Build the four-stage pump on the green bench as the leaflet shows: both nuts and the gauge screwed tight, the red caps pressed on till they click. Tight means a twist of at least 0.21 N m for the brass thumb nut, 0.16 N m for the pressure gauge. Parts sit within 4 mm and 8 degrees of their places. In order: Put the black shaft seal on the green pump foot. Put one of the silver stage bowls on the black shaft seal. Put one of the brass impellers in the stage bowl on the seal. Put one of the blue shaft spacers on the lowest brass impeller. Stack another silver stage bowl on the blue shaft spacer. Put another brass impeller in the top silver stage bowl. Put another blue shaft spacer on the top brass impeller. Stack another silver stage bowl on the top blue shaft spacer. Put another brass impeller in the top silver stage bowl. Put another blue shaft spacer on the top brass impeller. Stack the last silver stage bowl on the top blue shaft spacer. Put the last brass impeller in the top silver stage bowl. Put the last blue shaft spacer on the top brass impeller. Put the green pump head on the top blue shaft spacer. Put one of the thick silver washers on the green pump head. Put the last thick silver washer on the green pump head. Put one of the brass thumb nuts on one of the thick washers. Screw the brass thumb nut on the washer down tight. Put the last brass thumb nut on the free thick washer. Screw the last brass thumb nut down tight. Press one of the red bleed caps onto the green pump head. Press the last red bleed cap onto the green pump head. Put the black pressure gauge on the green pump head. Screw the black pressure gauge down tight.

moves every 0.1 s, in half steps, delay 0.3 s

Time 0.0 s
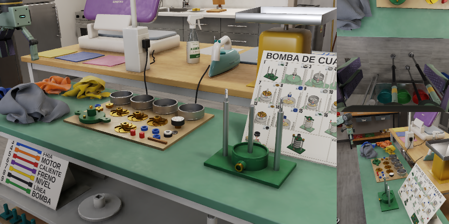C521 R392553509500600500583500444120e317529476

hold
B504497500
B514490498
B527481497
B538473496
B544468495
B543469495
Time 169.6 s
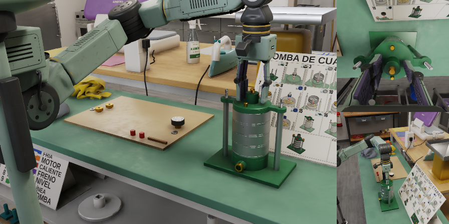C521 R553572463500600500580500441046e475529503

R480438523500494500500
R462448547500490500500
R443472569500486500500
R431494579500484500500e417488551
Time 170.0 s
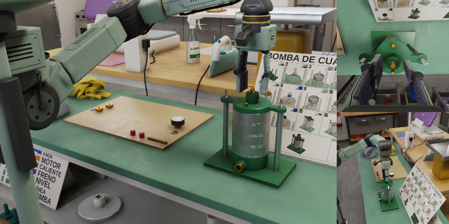C521 R553565464500600500581500441043e475527502

R430512581500482500500
R431522579500480500500
R434536574500480503500
R435548571500480503500
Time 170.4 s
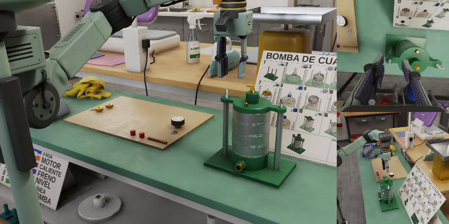C521 R540560479501600500587500450038e462523510

R439560564498482501500
R442568559500482500500
R445574559501482502500
R445578559500482503500
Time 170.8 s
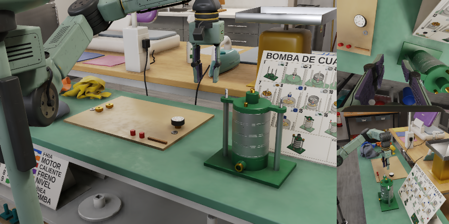C521 R526569494500600500593500464038e443526520

R448576559498482501500
R448574556500482500500
R453572549500482500500
R462568541500484500500
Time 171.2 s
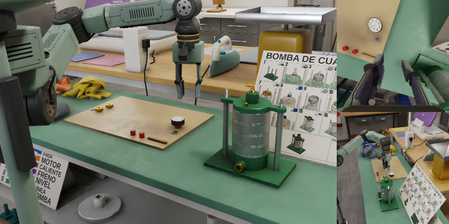C521 R514585507500600500597500477038e428534526

R475564530
R488556516
R497550505
R498548501
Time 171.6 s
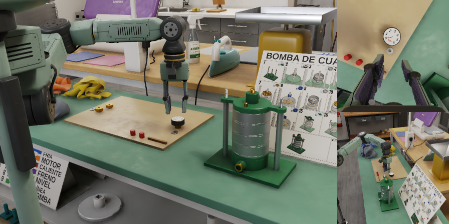C521 R505600517500600500599500489038e416542529

R500530500
hold
hold
hold
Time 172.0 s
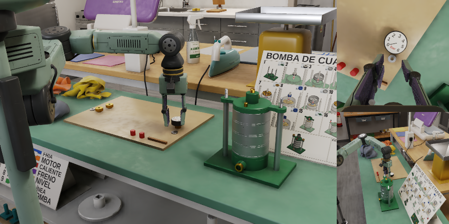C521 R504611518500600500599500489038e414547530

R498518501
R497534500
R497534500
R498524501
R500512500
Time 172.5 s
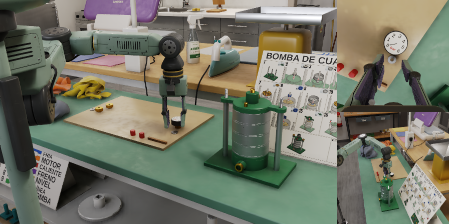C521 R504612518500600500599500488038e414549530

R500504500
hold
R500502500500500500472
hold
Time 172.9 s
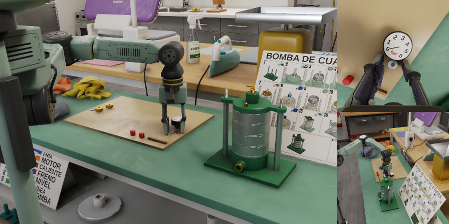C521 R503617518500600500599500489038e414551531

hold
hold
hold
hold
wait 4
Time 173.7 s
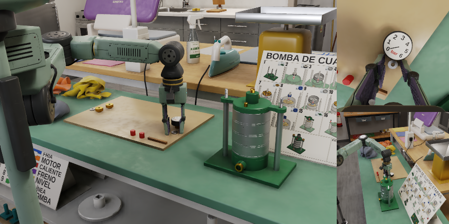C521 R503617518500600500599500488029e414551531

hold
hold
hold
hold
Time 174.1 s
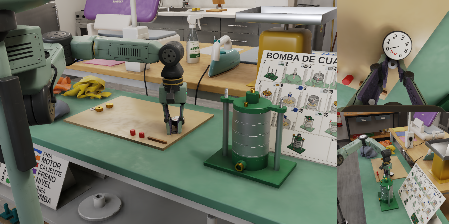C521 R503617518500600500599500488020e414551531

R500476500
R502452499
R503444497
R503452497
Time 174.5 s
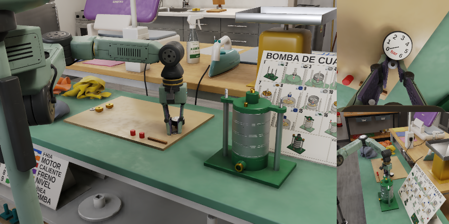C521 R503617518500600500599500488020e414551531

R502470499
R502490499
hold
hold
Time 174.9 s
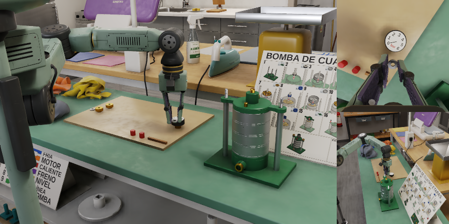C521 R504606518500600500599500489020e414546530

R506476495
R514448488
R530432471500506500500
R548430455500512500500
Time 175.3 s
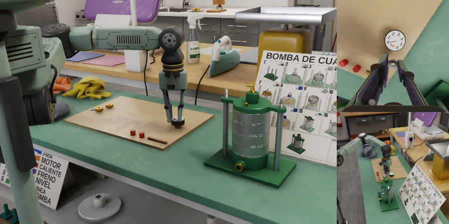C521 R504606518500600500599500489020e414545530

R557432444501516502500
R559432440500516500500
R562436440500516500500
R566438442500516500500
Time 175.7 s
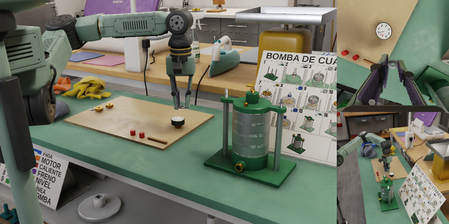C521 R512591510500600500599500483020e421539528

R566438442500516500500
R565434440499516498500
R566436439499516498500
R568442438502516499500
